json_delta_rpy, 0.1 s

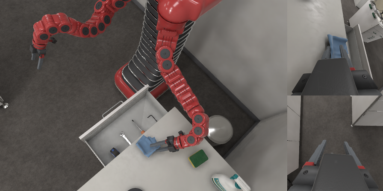R 735 -223 285, 48 -4 -87, -8 -100 0, 60. L 526 572 206, 67 -43 -61, 0 -82 57, 30. Camera 739 561 1395, -29 -21 -93, -75 66 9

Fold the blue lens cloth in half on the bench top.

{"right": {"position": {"x": 0.0, "y": -0.1, "z": 0.0}}, "left": {"position": {"x": -4.7, "y": 2.4, "z": 7.1}}}
